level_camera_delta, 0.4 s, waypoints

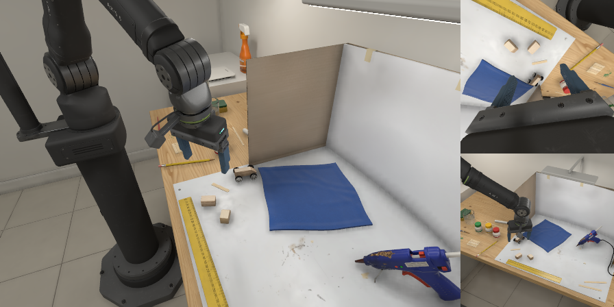R -76 336 460, 3 98 20, -87 -7 49, 90. Camera 472, -4 57 82, 100 6 0

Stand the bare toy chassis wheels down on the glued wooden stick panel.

R558534553513451493493
